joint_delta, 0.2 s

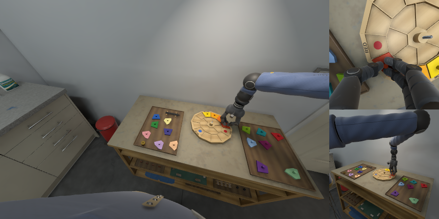R joints 102 37 -119 99 -67 5 86, 781 -235 49, 0 0 -100, 41 91 0, 0, tips 0 -13 176, 15 9 177, -15 9 177. Torso joints 708. Base. Camera 134 23 707, 66 25 -70, 35 -94 -1

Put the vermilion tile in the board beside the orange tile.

R500500500500501500500511t500493501i500508501m500509501
